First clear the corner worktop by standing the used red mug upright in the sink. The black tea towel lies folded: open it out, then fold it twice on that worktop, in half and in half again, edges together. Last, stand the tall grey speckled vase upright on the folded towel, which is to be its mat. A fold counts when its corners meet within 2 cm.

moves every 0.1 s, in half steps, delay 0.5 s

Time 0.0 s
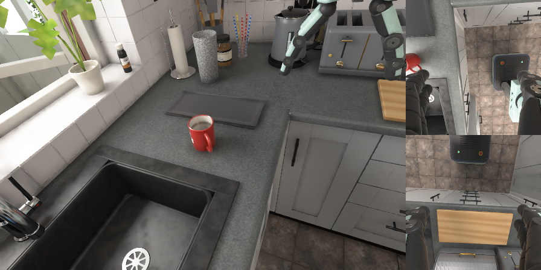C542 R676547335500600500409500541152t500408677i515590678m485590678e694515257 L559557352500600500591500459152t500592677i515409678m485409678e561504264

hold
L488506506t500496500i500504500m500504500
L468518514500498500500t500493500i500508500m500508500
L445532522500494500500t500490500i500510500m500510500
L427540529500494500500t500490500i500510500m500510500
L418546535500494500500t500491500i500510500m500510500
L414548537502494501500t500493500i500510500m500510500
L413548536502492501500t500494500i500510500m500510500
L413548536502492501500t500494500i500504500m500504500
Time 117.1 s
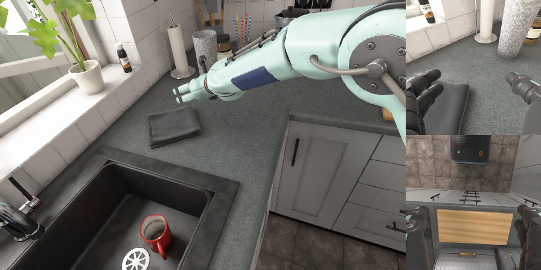C542 R676547335500600500409500541152t500408677i515590678m485590678e694515257 L482604426462550578590499544116t500570676i515432678m485431678e552528306

L527494527514498508500
L529494528517500507500
L542496545522502511500
L553498560527506514500e567552558
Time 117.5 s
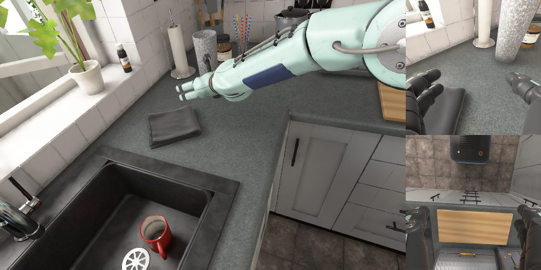C542 R676547335500600500409500541152t500408677i515590678m485590678e694515257 L486603429460544580589499545116t500570676i515432678m485431678e562529312

L560500570533508516500e562568564
L560500577534508517500e551580563
L542500589531508515500e529592560
L519502600523506512500
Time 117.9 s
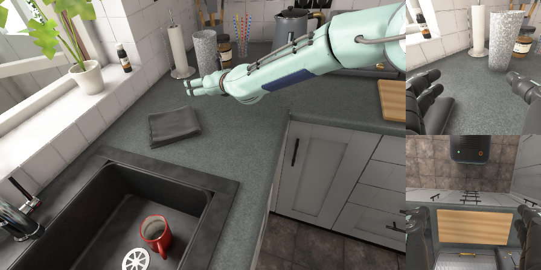C542 R676547335500600500409500541152t500408677i515590678m485590678e694515257 L493601436458532585590499544116t500570676i515432678m485431678e573533320

L498504589514504508500
L486506568
L485502538
hold
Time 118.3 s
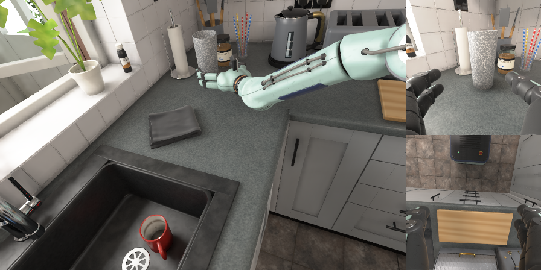C542 R676547335500600500409500541152t500408677i515590678m485590678e694515257 L505600453462508592592500539116t500570676i515432678m485431678e583549333

hold
hold
hold
L490500520
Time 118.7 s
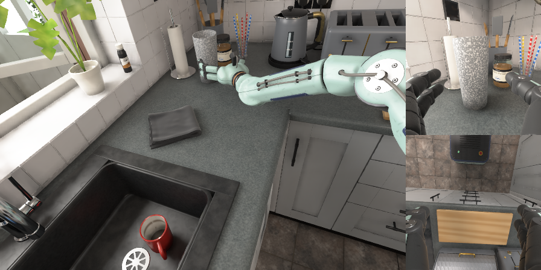C542 R676547335500600500409500541152t500408677i515590678m485590678e694515257 L503600468463501593593500537116t500570676i515432678m485431678e579563339

L483500542
L478502551
L480502549
L483500542
L486500534
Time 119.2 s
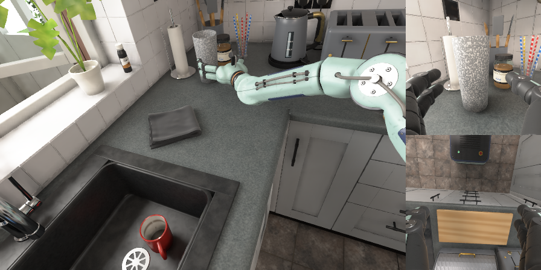C542 R676547335500600500409500541152t500408677i515590678m485590678e694515257 L503600468463501593593500537116t500570676i515432678m485431678e578565339

L489500526
L490500520
L494500515
L495498511
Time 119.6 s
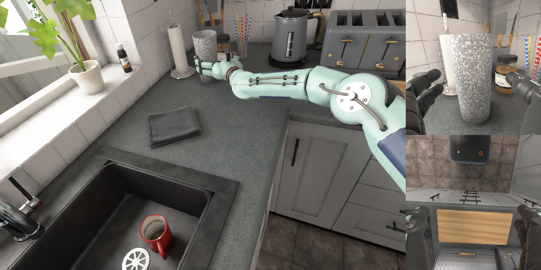C542 R676547335500600500409500541152t500408677i515590678m485590678e694515257 L499600479463501593593500537116t500570676i515432678m485431678e569578341

hold
L499500502
hold
hold
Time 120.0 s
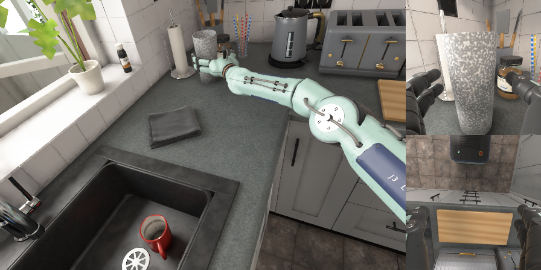C542 R676547335500600500409500541152t500408677i515590678m485590678e694515257 L497600484463501593593500537116t500570676i515432678m485431678e562589341

hold
Lt500496500i500503500m500503500
Lt500492500i500506500m500506500
Lt500490500i500509500m500509500
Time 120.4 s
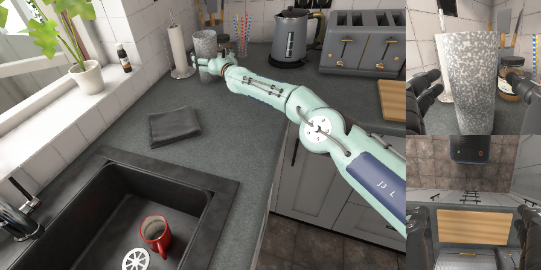C542 R676547335500600500409500541152t500408677i515590678m485590678e694515257 L496600485463501593593500537116t500570676i515432678m485431678e559592340

Lt500491500i500511500m500511500
Lt500493500i500511500m500511500
Lt500495500i500511500m500511500
Lt500495500i500505500m500505500
Lt500494500i500499500m500505500
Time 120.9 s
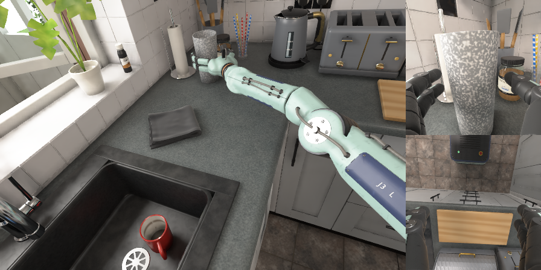C542 R676547335500600500409500541152t500408677i515590678m485590678e694515257 L496600485463501593593500537107t500565676i515436678m485435678e559592340

Lt500504500i500501500m500501500
Lt500497500i500508499m500508499
Lt500485499i500517499m500516499
Lt500472496i500524497m500524497
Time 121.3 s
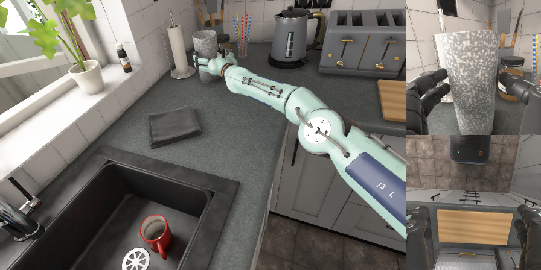C542 R676547335500600500409500541152t500408677i515590678m485590678e694515257 L496600485463501593593500537086t500556676i515447678m485448678e559592340

L502500501t500476497i500519498m500519498
Lt500476496i500521497m500521497
Lt500480498i500518498m500518498
Lt500484498i500515498m500515498
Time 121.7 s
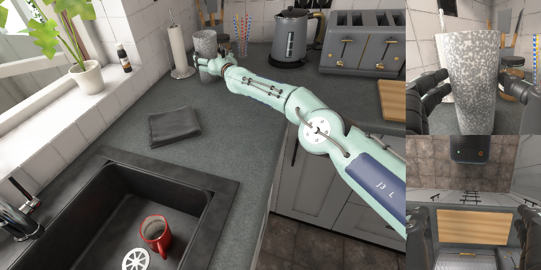C542 R676547335500600500409500541152t500408677i515590678m485590678e694515257 L496600485463501593593500537081t500554676i515450678m485451678e559592340

Lt500486499i500513499m500513499
Lt500487499i500512499m500512499
Lt500488499
Lt500486499
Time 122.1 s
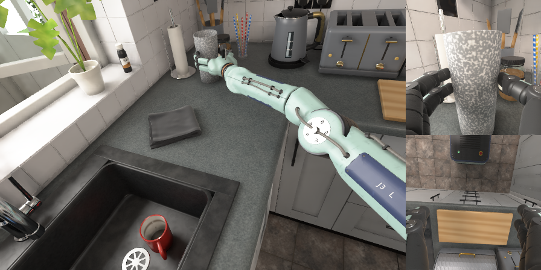C542 R676547335500600500409500541152t500408677i515590678m485590678e694515257 L496600485463501593593500537078t500553677i515452678m485453678e559592340

Lt500477497i500520497m500520497
Lt500470495i500525496m500525496
L502490497
L503478495t500471495i500524496m500524496
L507464487t500472495i500523496m500523496
L509456477t500473495i500522496m500522496
L511454471e547422499
L513460472e541432495
L507474483
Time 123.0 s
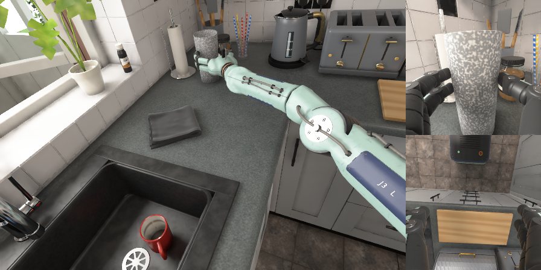C542 R676547336500600500409500541152t500408677i515590678m485590678e694515257 L496599485463502593593500537077t500553677i515453678m485454678e561589341

L503488492i500521497m500521497
Lt500474496
L500496500
hold
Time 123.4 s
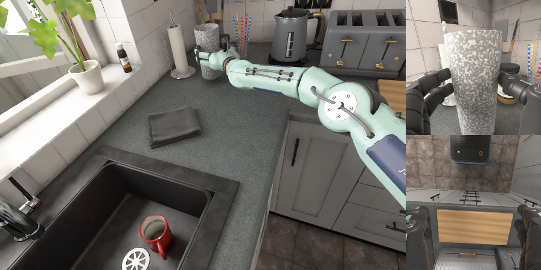C542 R676547335500600500409500541152t500408677i515590678m485590678e694515257 L498591480463501593593500537077t500553677i515453678m485454678e569574340

hold
hold
hold
hold
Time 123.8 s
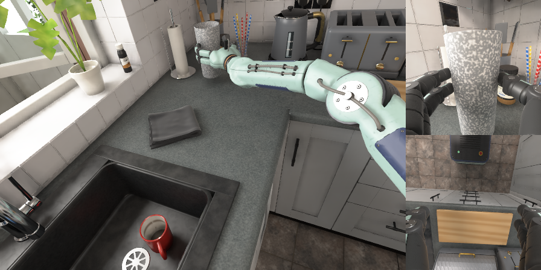C542 R676547336500600500409500541152t500408677i515590678m485590678e694515257 L499590479463502593593500537077t500553677i515453678m485454678e570571340

hold
L494494481503498500500
L483490458503494500500
L471484437500492500500
L463484424500492500500
L457486415500490500500e516436477
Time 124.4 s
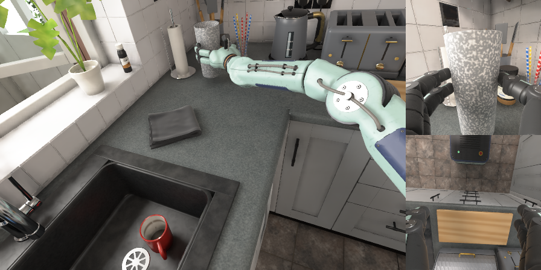C542 R676547335500600500409500541152t500408677i515590678m485590678e694515257 L498590479463502593593500537077t500553677i515453678m485454678e570571340

L456486410500488500500e515440476
L456484407500488500500e510442473
L454486406500488500500e500448473
L453488407500488500500e498452472
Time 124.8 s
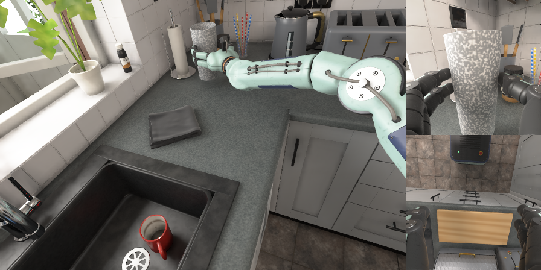C542 R676547335500600500409500541152t500408677i515590678m485590678e694515257 L493588467459501591591500541077t500553677i515453678m485454678e573560337

L453492407500490500500e495458472
L453494407502490501500
L453496407502488501500
L453498407500488500500
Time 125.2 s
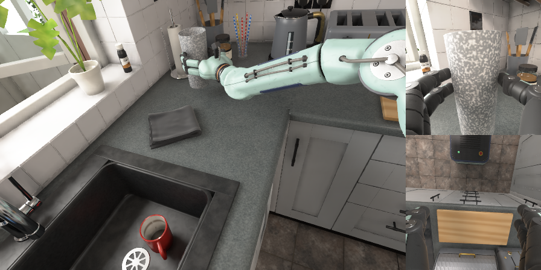C542 R676547335500600500409500541152t500408677i515590678m485590678e694515257 L483586448452501587587500548077t500553677i515453678m485454678e575548331

L455498409500488500500e486470475
L455500409500488500500e488478479
L459506417500490500500e486484482
L468522435502492501500
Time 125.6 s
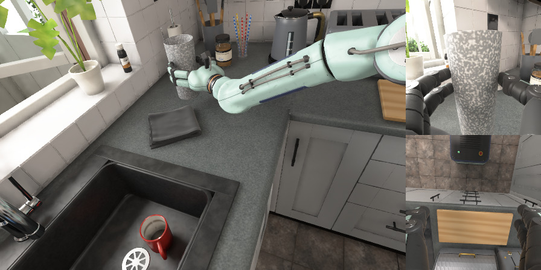C542 R676547335500600500409500541152t500408677i515590678m485590678e694515257 L473585429445501583583500555077t500553677i515453678m485454678e573539325

L477536459502494501500
L491542481
L497534493
L500524497
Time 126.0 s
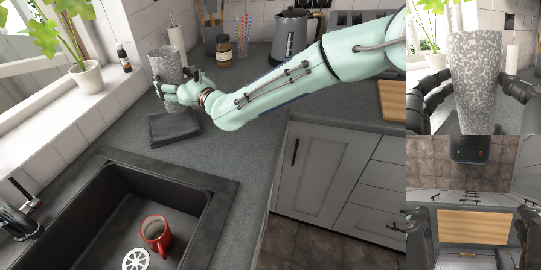C542 R676547335500600500409500541152t500408677i515590678m485590678e694515257 L464586410438502579579500562077t500553677i515453678m485454678e571534320

L500520500
L502510501
hold
hold
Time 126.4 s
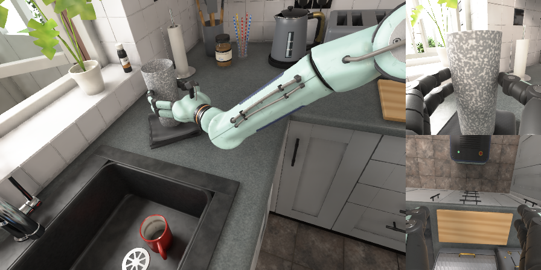C542 R676547336500600500409500541152t500408677i515590678m485590678e694515257 L461594405437501577577500563077t500553677i515453678m485454678e568537322

hold
L500502500t500480498i500516498m500516498
Lt500493500i500505500m500505500
Lt500501500i500499500m500499500
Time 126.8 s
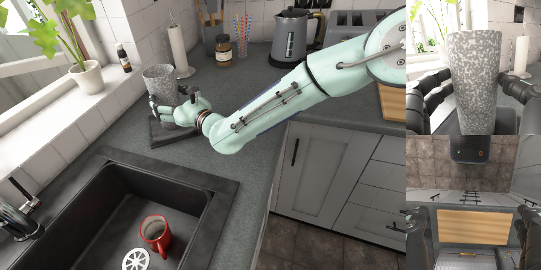C542 R676547335500600500409500541152t500408677i515590678m485590678e694515257 L461596405436501577577500564077t500553677i515453678m485454678e568539323

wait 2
Lt500501500i500499500m500499500
Lt500503500i500497500m500497500
Lt500507500i500491500m500491500
Lt500509500i500489500m500488500
Lt500510500i500488500m500488500
Lm500491500
Lt500502500m500495500
Lt500499500
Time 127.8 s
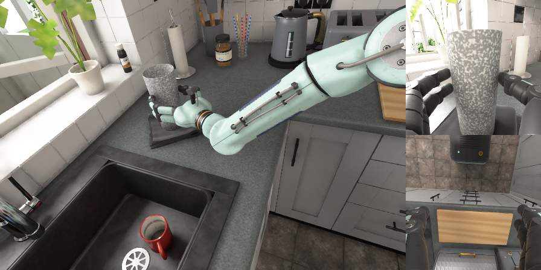C542 R676547335500600500409500541152t500408677i515590678m485590678e694515257 L461596405436501577577500564085t500557677i515449678m485450678e568539323

hold
L502498497
L516496482e511484491
L532492462e517468480
